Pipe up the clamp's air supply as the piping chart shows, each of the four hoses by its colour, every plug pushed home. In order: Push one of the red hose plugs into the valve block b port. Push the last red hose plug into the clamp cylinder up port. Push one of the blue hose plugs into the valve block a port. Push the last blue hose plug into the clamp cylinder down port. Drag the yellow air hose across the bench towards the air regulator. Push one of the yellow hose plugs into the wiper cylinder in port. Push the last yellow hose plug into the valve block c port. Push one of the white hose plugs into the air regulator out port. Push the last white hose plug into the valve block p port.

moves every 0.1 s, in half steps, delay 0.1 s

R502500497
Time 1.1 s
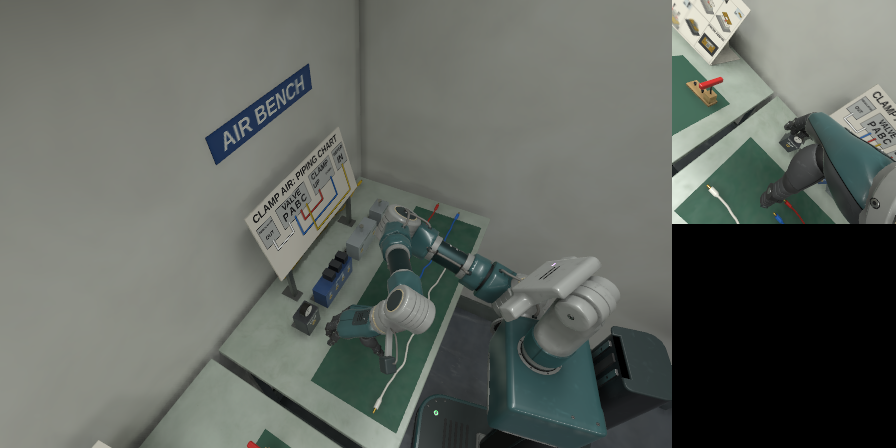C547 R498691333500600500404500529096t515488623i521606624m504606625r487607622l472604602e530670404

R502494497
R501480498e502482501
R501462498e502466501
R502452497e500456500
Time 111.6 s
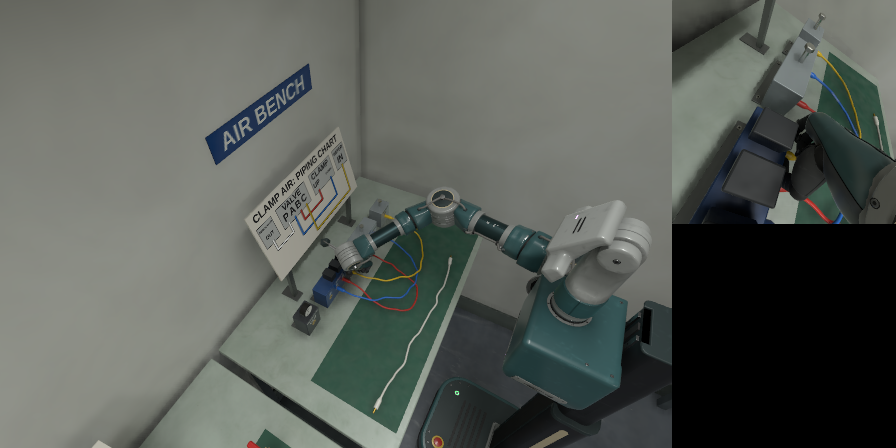C547 R497760430480598491556519581005t516532606i519559608m507546563r490544556l478542551e569683435

R520458443500496500500t500494501i498508499m500499505r500500503l500499501e503472503
R524460411502490499500t501496501m500499506r500498506l501497503e492472494
R521468390503478500500i499505500m500500506r500496505l500499504
R516482384504466502500i500501501m500500506r500498505l500499503
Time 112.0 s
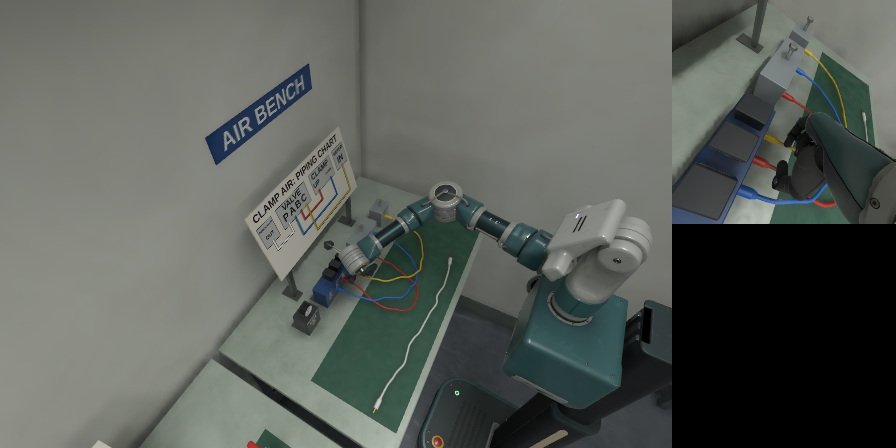C547 R501752417480598491551519584014t516527606i517567607m507545568r490542560l479540553e568677434

R512488387505456503500t501500500m500499505r499501503
R513494392507452502500i500499500m500499504r500501503l501498503
R511496396507452502500r500500502l501498503
R511498399506450500500r500499502l501499503
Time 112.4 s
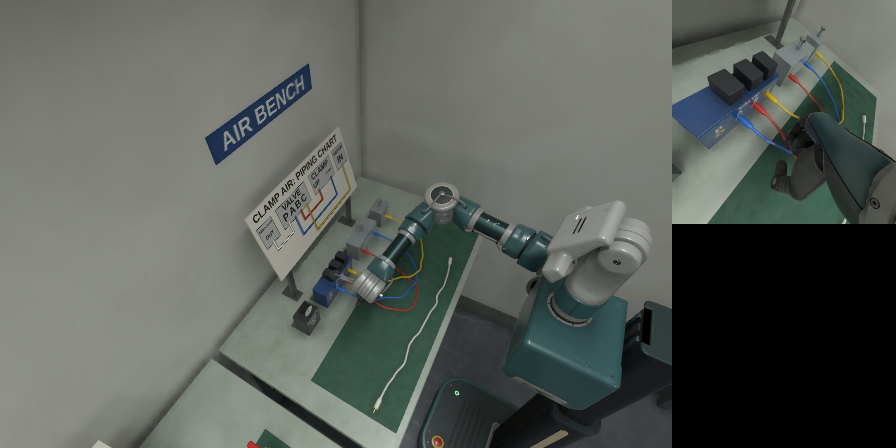C547 R504750393481598489522515596013t517527606i517567608m507544574r490541564l479539556e562675428

R510500402504448502500
R510502404505448503500
R512504406507448502500l500501501
R510506404507448502500
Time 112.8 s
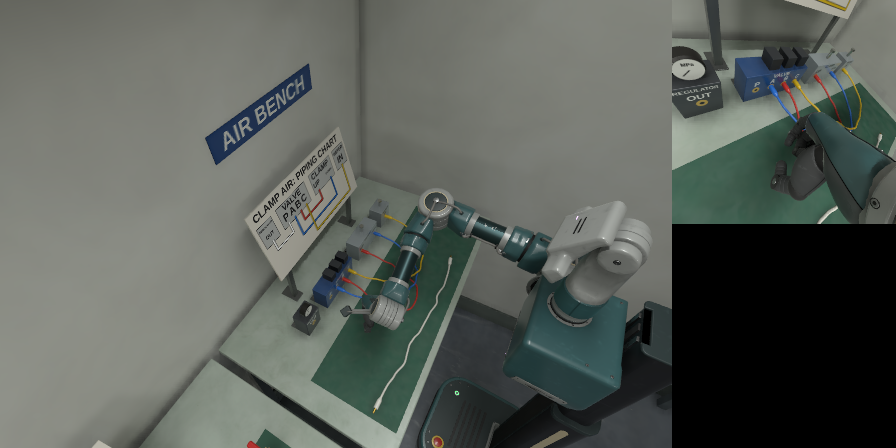C547 R506750373484598487485511598013t517527606i517567608m507544574r490541566l479538558e556674420

R510506404505448503500
R510506404505448503500e477530464
R512508403505450503500e484564469
R512512400505450503500e486580465
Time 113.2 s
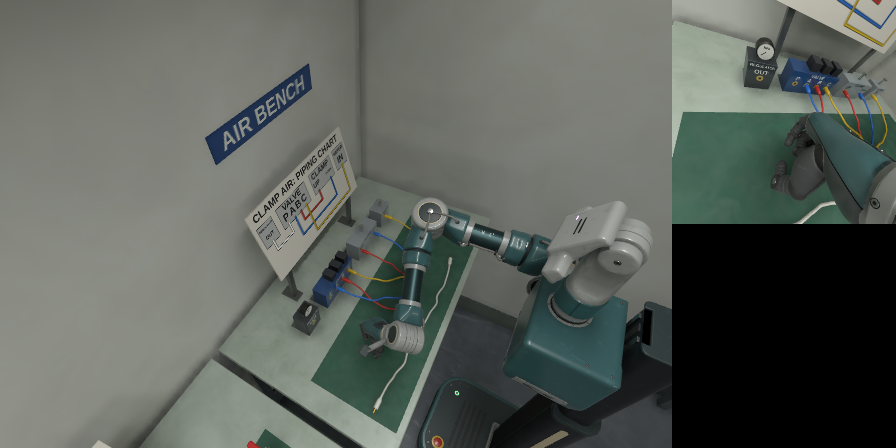C547 R508751353488598486449506586013t517527606i517567608m507544574r490541566l479539559e551679411

R514516396505452503500e488584458
R512520395505454503500e490588448
R513530402505462503500e499594446
R512536419503470503500e508592451
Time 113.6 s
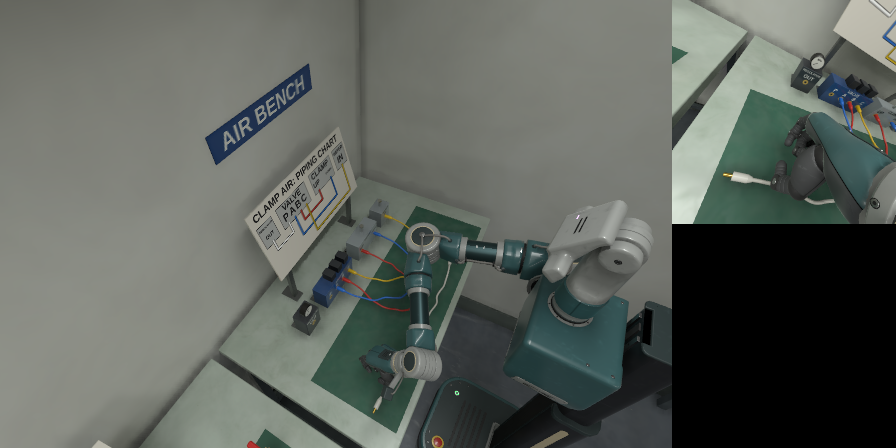C547 R511755332491599487423502564013t517527606i517567608m507544574r490541566l479539559e549698401

R507536447501484502500e514578467
R505532475e517562483
R503518492e512534495
R502506499498500501500
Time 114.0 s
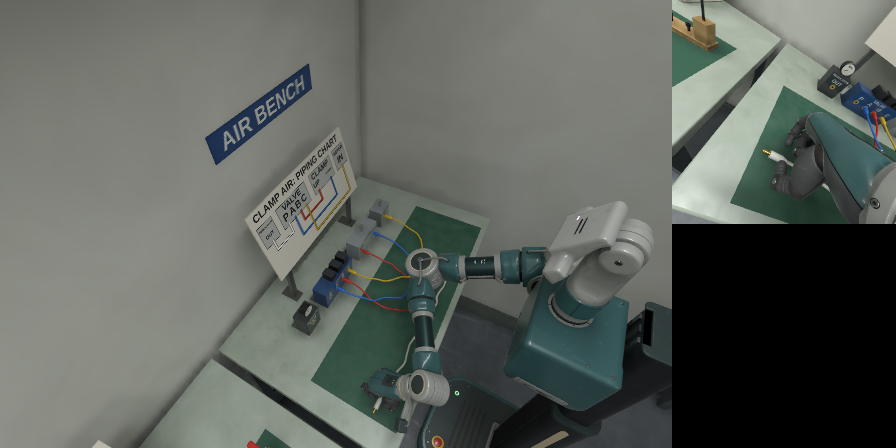C547 R512762322492599487417501556013t517527606i517567608m507544574r490541566l479539559e552710395

hold
hold
R500508500e507510502
R500518503e511522504
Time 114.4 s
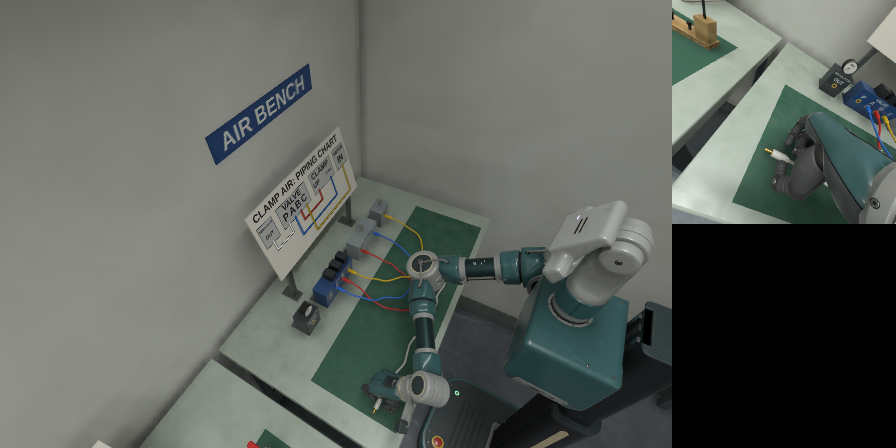C547 R512762322492599487417500556013t517527606i517567608m507544574r490541566l479539559e552711396

R498526504e514528504
R497526503t500503500i500497500e514528501
R500520500t500505500i500495500e514526501
R500514500e513522500
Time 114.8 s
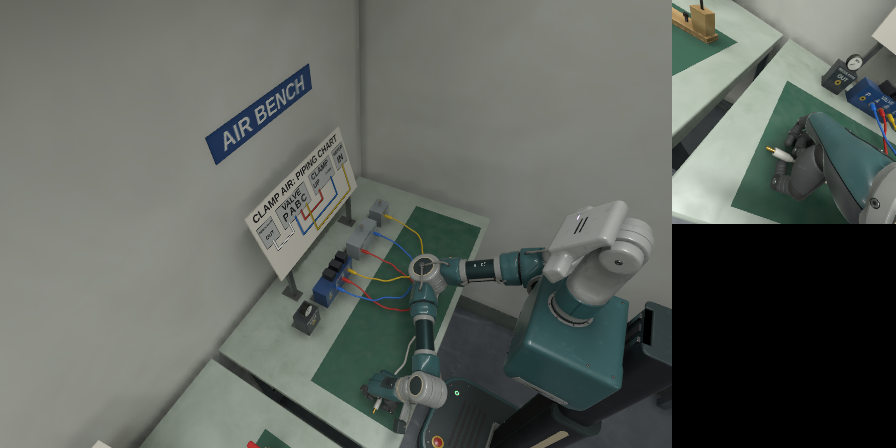C547 R511767323492599487417501556011t517528606i517565608m507544574r490541566l479539559e555717396

Ri500495500e508514501
R502502499t500502500i500495500
Ri500495500
R502502499t500502500i500495500
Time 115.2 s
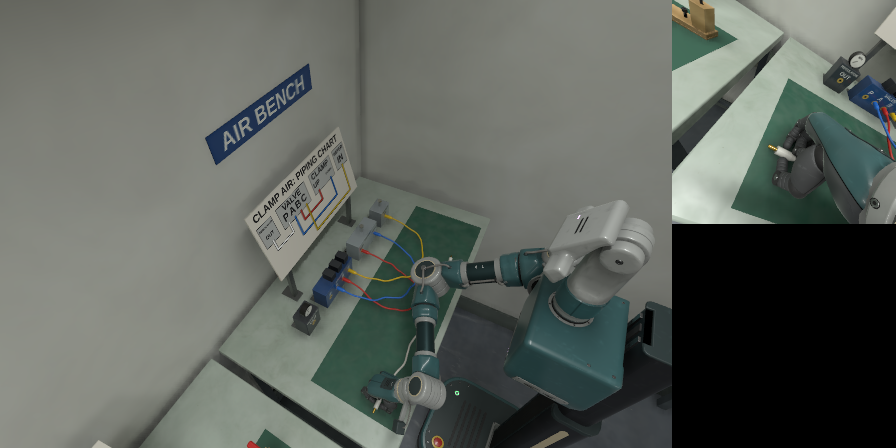C547 R511768323492599487417500556004t517532606i518559608m507544574r490541566l479539559e556719396

Rt500499500i500499500
Rt501506497i501494496m500500499r500500499l500500499
Rt502514492i503487491m500500497r500500497l500500497
Rt503520489i504483488
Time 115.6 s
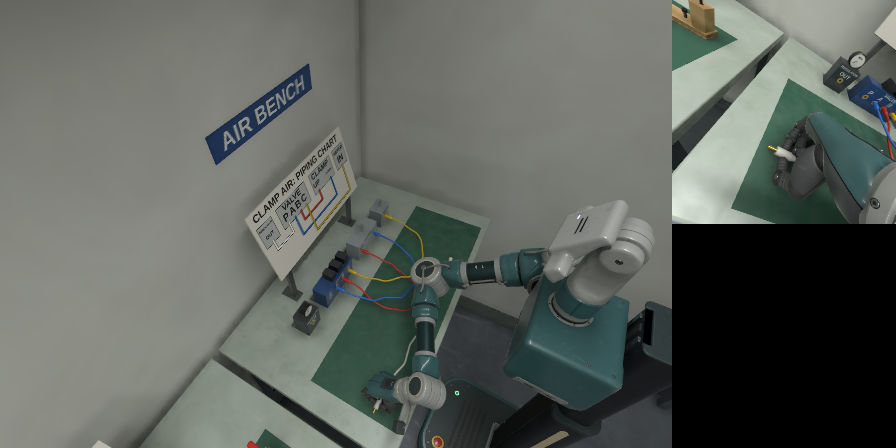C547 R511769323492599487417500556002t518533606i519557607m507544573r490541565l479539559e556719396

Rt502518490m500500497r500500497l501501497
Rt502518490i504483489m500500497r500500497l501501498
Rm500500497l501501498
Ri504482489m500500497r500500497l500500498
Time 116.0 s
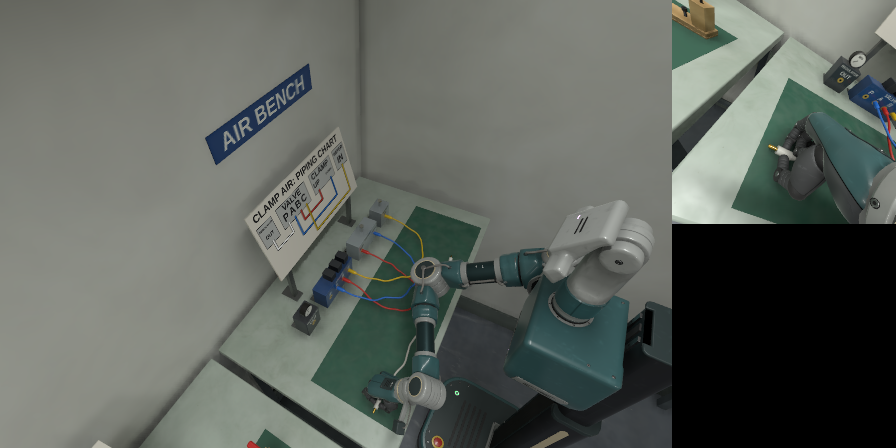C547 R511769323492599487417500556000t518535605i519556607m507544569r490541561l479540555e556719396

R500498500m500500497l500500498
R500484503e504504505
R495468510m500500497r500501497l500501498e502500509
R482456528497512500500e500492516
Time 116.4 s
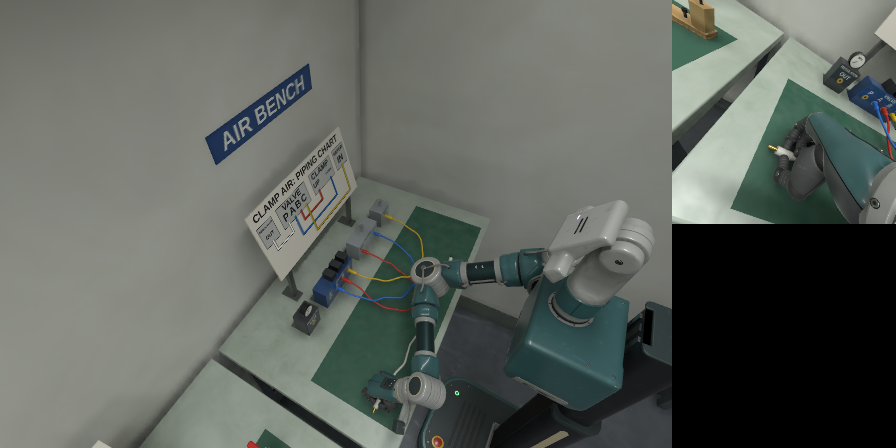C547 R511766323492599487417501556000t517535605i519556607m507544566r490540559l479540553e556719397

R468450546493526498500e497484521
R465458554489538496500m500501498r500501499l500501499e493472522
R465472554488546495500e488460520
R466482553488550495500e486456517
